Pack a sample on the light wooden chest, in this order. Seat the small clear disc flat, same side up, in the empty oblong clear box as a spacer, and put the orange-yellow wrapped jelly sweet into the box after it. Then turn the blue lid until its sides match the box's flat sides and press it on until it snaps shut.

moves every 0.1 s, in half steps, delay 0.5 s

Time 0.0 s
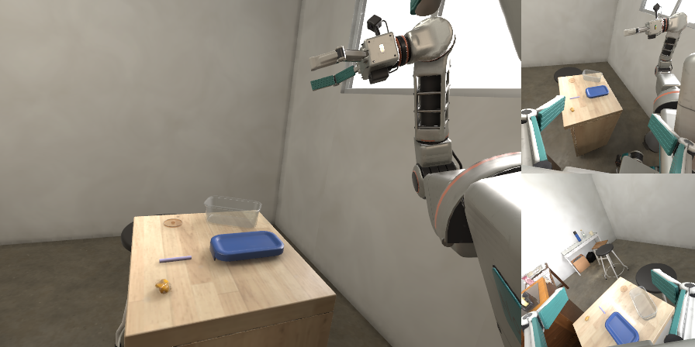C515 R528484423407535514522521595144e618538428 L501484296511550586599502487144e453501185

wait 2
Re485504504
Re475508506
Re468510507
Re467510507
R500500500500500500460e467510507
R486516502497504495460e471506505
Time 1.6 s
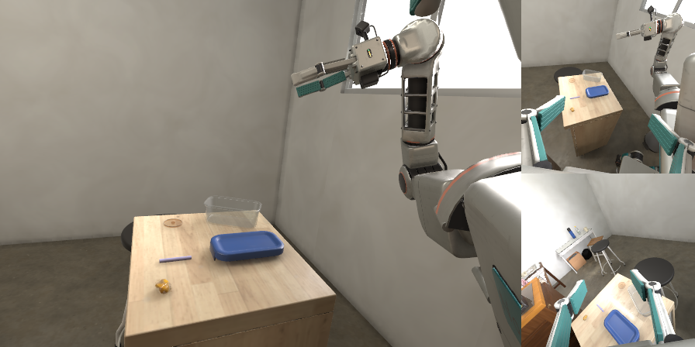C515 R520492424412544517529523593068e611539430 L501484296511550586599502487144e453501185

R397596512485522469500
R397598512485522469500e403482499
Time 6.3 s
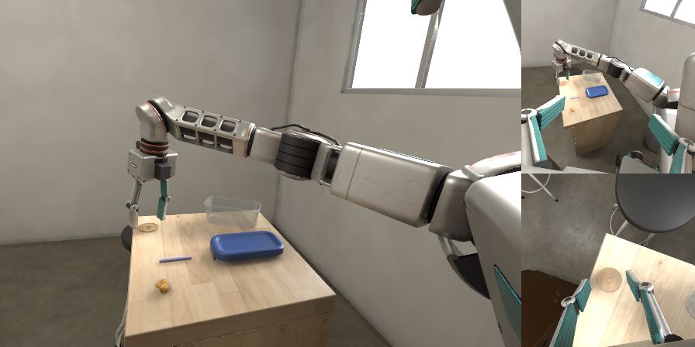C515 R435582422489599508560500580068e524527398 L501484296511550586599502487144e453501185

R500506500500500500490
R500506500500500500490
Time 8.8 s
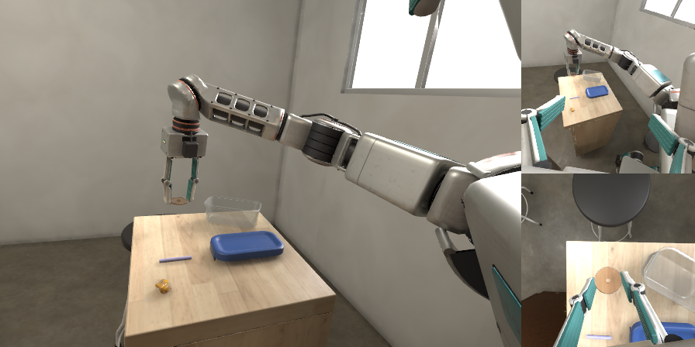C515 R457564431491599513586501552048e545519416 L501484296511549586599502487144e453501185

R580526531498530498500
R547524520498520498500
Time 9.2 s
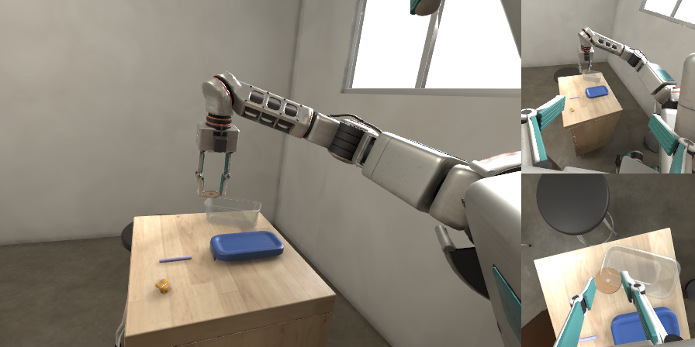C515 R477562440495599514596501528048e562520425 L501484296511550586599502487144e453501185

R502502500
hold
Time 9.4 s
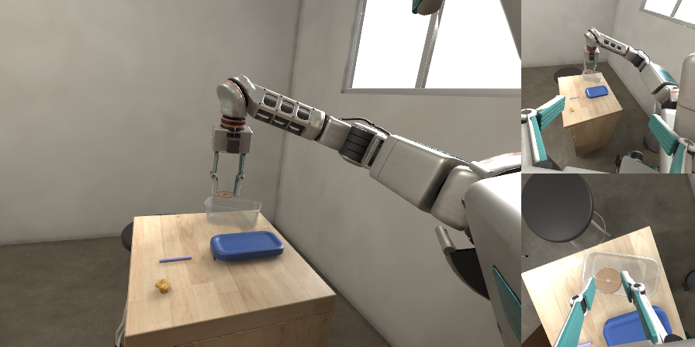C515 R485564442496599514598501519048e568522427 L502484296511550586599502487144e453501186

hold
hold
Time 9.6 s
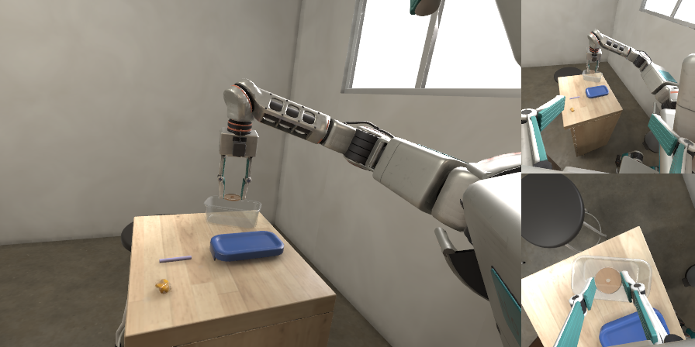C515 R487565444497599514599501515048e570523428 L502484296511550586599502487144e453501186

R500516498
R501534496
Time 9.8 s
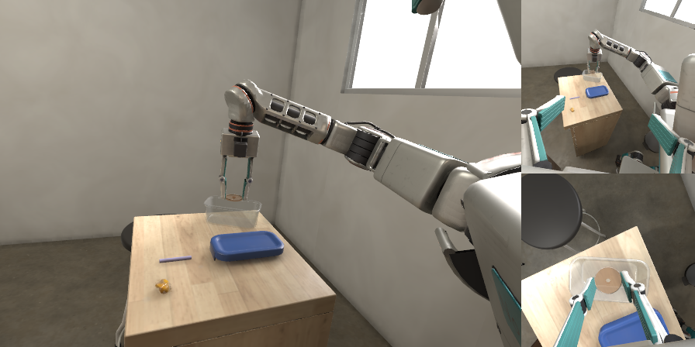C515 R488565444498599514599500515048e570523428 L502483296511550586599502487144e453501186

R501556496
R501566496
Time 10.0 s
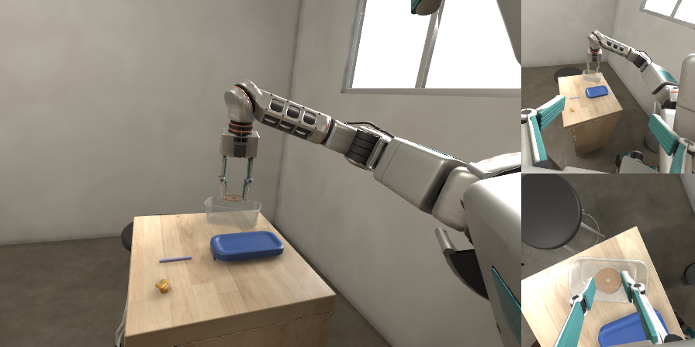C515 R488566444498599514599500515048e570523428 L501484296511550586599502487144e453501186

R500568498
R500562498
R500550500
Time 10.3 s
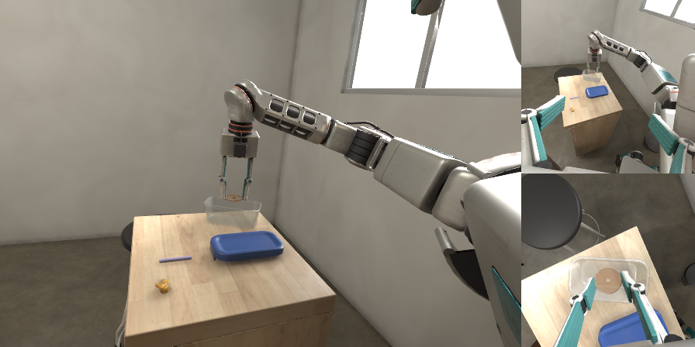C515 R488566443498599514599500515048e571524428 L502484296511550586599502487144e453501186

R500538500500500500511
R500522498
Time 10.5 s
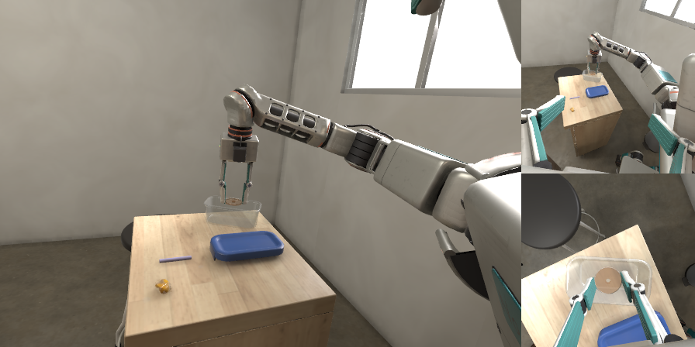C515 R488571443498599514599500515048e571526428 L501484296511550586599502487144e453501186

hold
R500504500
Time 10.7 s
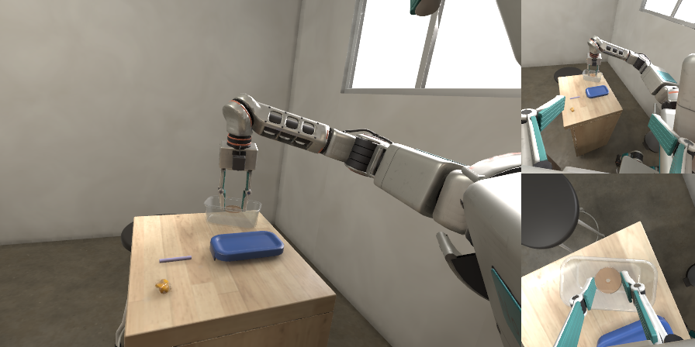C515 R488577443498599514599500515048e572529429 L501484296511550586599502487144e453501186

hold
hold
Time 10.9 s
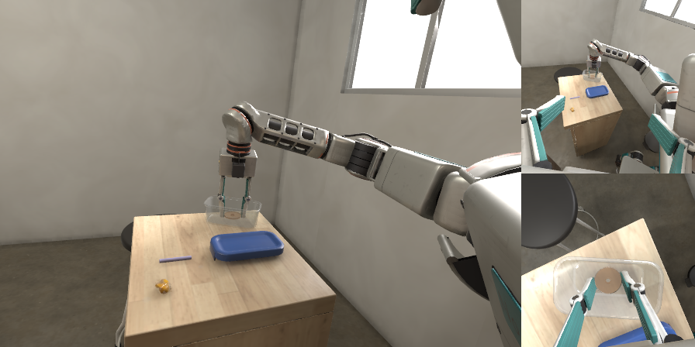C515 R488581443498599514599500515048e572531429 L501484296511550586599502487144e453501186

hold
R500472500
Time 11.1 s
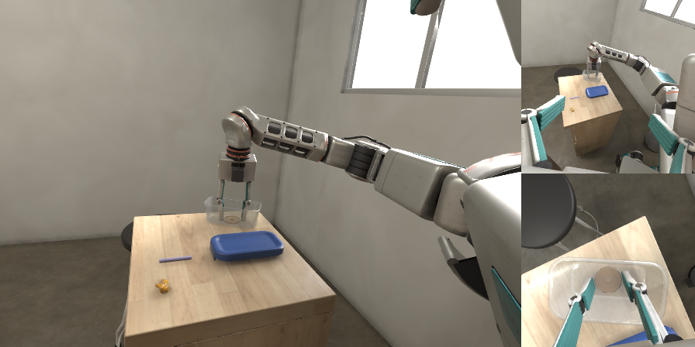C515 R488582443498599514599500515059e572532429 L501484296511550586599502487144e453501186

R498440498500498500490
R494410485504494503500
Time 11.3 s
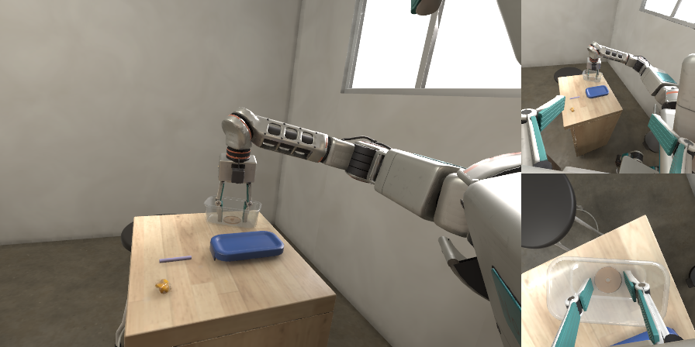C515 R488583443498599514599500515060e572532429 L501484296511550586599502487144e453501186

R492402464509490506500
R482422432517482509500
R475450403522478512500
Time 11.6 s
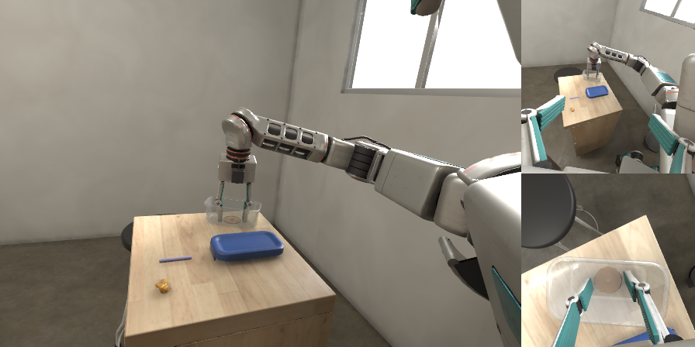C515 R488582443498599514599500515059e572531429 L501484296511550586599502487144e453501186

R469478380526474514500
R466492371528472515500
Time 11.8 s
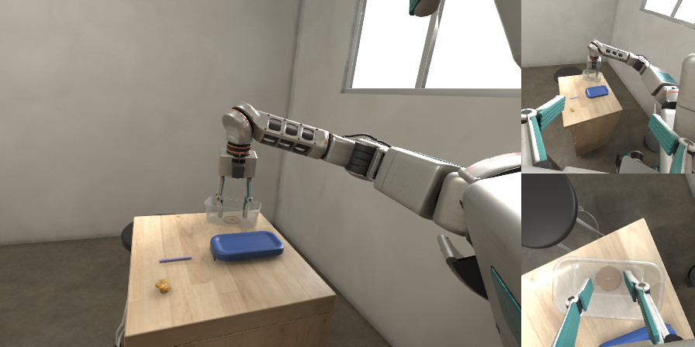C515 R488575442497599514599500516052e572528429 L501484296511550586599502487144e453501186

R467502367528470515500e471490491
R465508367528470515500e463484488
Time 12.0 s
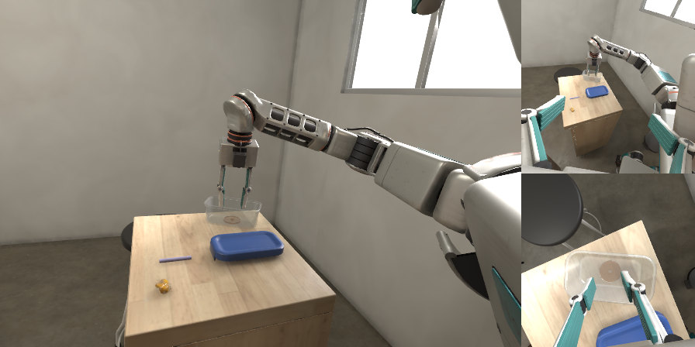C515 R486568438495598518598502520049e572525428 L502484296511550586599502487144e453501186

R465512365528470517500e451474480
R465516365526470516500e443466475
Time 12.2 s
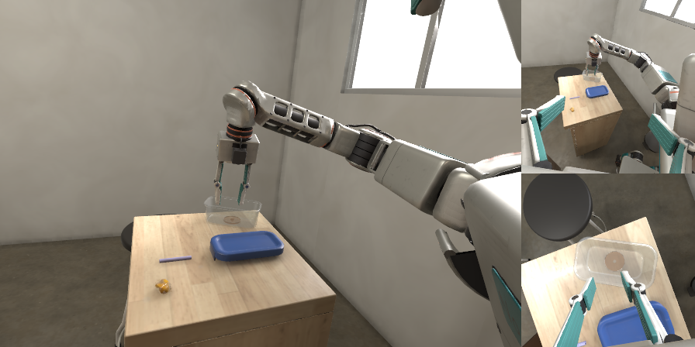C515 R484565429489596525596504527049e571524428 L501484296511550586599502487144e453501186

R467518367526470516500e435450465
R467520367526470514500e426436456
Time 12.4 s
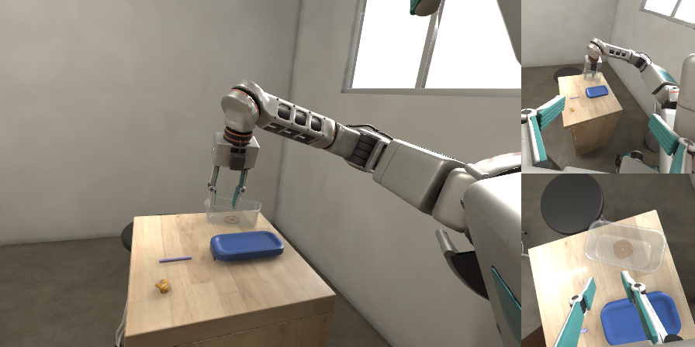C515 R481565419483593532594505535049e569524428 L501484296511550586599502487144e453501186

R467522367528468515500e416426442
R467524367528468515500e408418427
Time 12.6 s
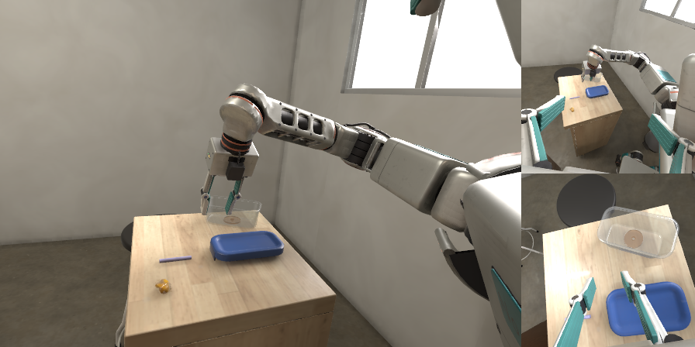C515 R478566408476590538590506543049e565522426 L501484296511550586599502487144e453501186

R468528369528470515500e403412410
R469530376526472514500e403412395
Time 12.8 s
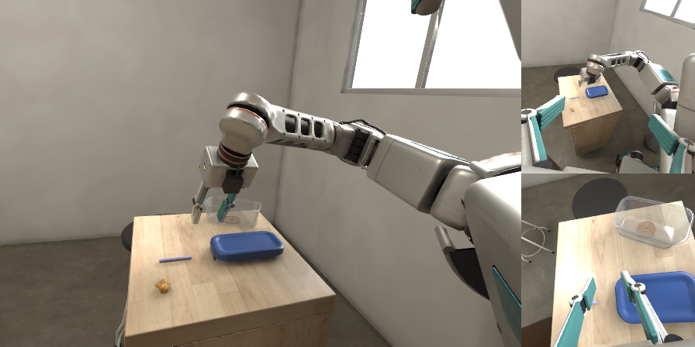C515 R476567397469585542586506550049e560519424 L501484296511550586599502487144e453501186

R475532393522474514500e415428397
R481530418517478511500
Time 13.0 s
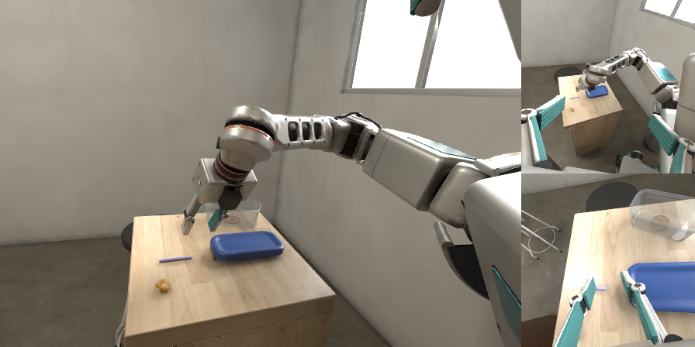C515 R473569386462580546581505558049e553513420 L501484296511550586599502487144e453501186

R488524449
R494512475504492503500
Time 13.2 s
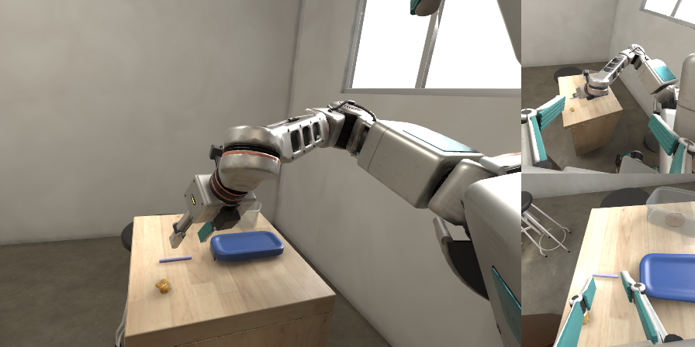C515 R470571376455575549576503565049e545506413 L501484296511550586599502487144e453501186

hold
hold
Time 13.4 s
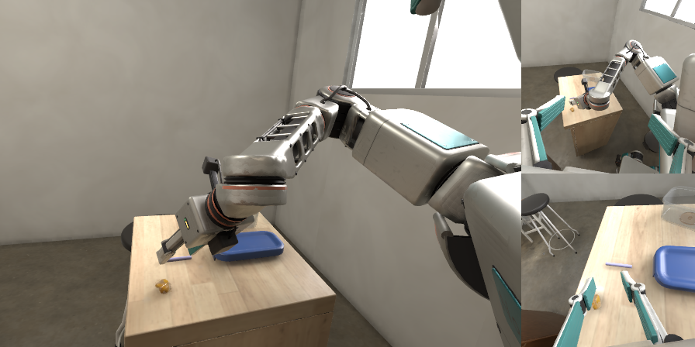C515 R468573366448569551571501571049e537499404 L501484296511550586599502487144e453501186

R500500500500500500500
hold
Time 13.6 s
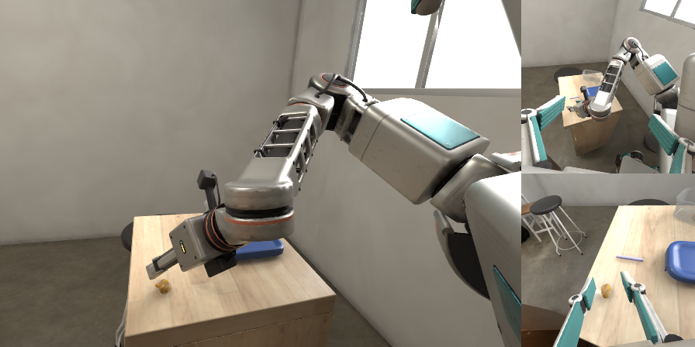C515 R466576361444566551567500574049e533497398 L501484296511550586599502487144e453501186

R497510504e497498495
R492524511e495498493
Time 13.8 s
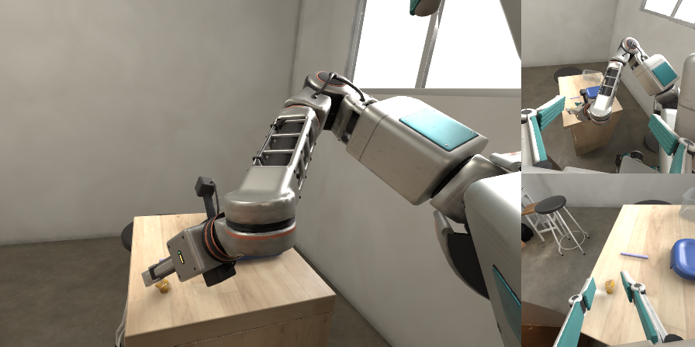C515 R466576360443565550566500575049e532497397 L501484296511550586599502487144e453501185

R490536513e491500491
R492538511
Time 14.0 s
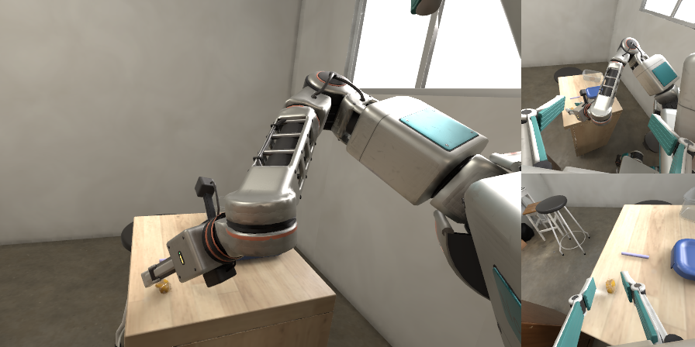C515 R466576360443565550566500575049e532497397 L501484296510550586599502487144e453501185

R497530506
hold
hold
